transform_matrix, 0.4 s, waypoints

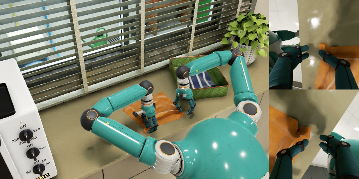R 361 -105 50, -17 -4 -98, -85 -50 17, 29, tips 0 -24 145, 12 23 146, -12 22 146. L 358 124 46, -15 -1 -99, 99 0 -15, 25, tips 0 21 145, 12 -22 146, -12 -21 146. Base. Camera -440 664 1055, 68 -39 -62, -51 -86 -1
right matrix: 0.503 -0.847 -0.173 0.361 -0.863 -0.504 -0.038 -0.105 -0.055 0.168 -0.984 0.050; gripper: 0.029; thumb: 0.000 -0.024 0.145; index: 0.012 0.023 0.146; middle: -0.012 0.022 0.146
left matrix: 0.002 0.989 -0.151 0.358 1.000 -0.003 -0.006 0.124 -0.006 -0.151 -0.989 0.046; gripper: 0.025; thumb: 0.000 0.021 0.145; index: 0.012 -0.022 0.146; middle: -0.012 -0.021 0.146
base: 0.000 0.000 0.000

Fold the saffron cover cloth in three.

right matrix: 0.074 -0.964 -0.254 0.361 -0.997 -0.076 -0.004 -0.106 -0.016 0.254 -0.967 0.050; gripper: 0.030; thumb: 0.000 -0.025 0.145; middle: -0.012 0.023 0.146
left matrix: 0.002 0.972 -0.236 0.353 1.000 -0.003 -0.005 0.129 -0.005 -0.236 -0.972 0.047; gripper: 0.029; thumb: 0.000 0.024 0.146; index: 0.012 -0.023 0.147; middle: -0.012 -0.023 0.147
